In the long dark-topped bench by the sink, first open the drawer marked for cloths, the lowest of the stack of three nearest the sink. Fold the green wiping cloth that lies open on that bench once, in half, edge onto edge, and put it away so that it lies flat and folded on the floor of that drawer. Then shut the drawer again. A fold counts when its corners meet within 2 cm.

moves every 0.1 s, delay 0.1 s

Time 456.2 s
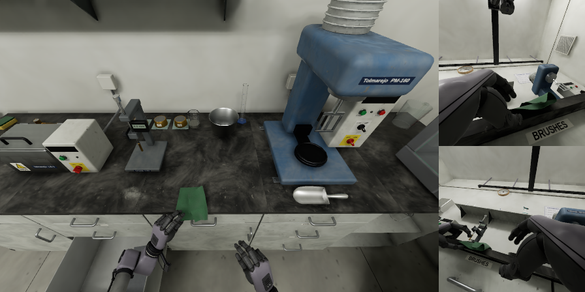C545 R518676290444522580500404526055t515512624i524581625m505582625r489540566l473538559e561656176 L463671319565496576500600505033t515477624i523429625m505429625r489460566l473462560e425656219 E500546

Lt500496500i500505500m500504500
Lt500496500i500505500m500504500
Lt500495500i500505500m500504500
Lt500495500i500505500m500504500
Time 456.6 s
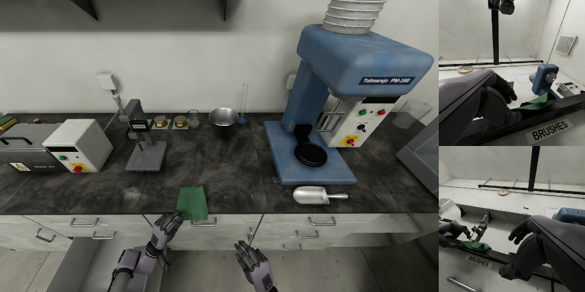C545 R518676290444522580500404526055t515512624i524581625m505582625r489540566l473538559e561656176 L463671319565496576500600505023t515473625i522436625m505434625r489460566l473462560e425656219 E500546

Lt500495500i500505500m500504500
Lt500495500i500505500m500504500
Lt500495500i500505500m500504500
Lt500495500i500505500m500504500
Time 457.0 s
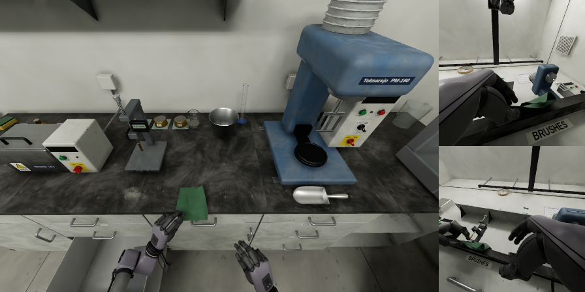C545 R518676290444522580500404526055t515512624i524581625m505582625r489540566l473538559e561656176 L463671319565496576500600505011t515467625i521442625m505439625r489460566l473462560e425656219 E500546

Lt500495500i499505500m500504500
Lt500495500i499506500m500504501
Lt500495500i499506499m500504500
Lt500493500m500505500
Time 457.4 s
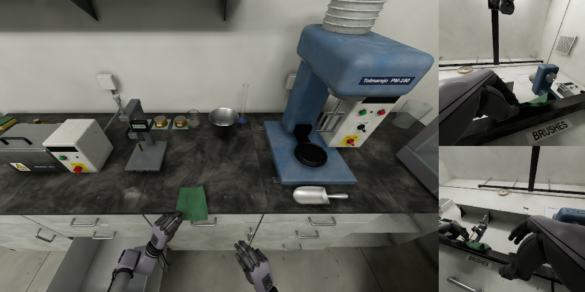C545 R518676290444522580500404526055t515512624i524581625m505582625r489540566l473538559e561656176 L463671319565496576500600505001t515462625i521447626m505444625r489460566l473462560e425656219 E500546

Lt500492499m500506499
Lt500497499i500504499m500506500
Lm500507499
Lt501483495i499508497m500506496r500500499
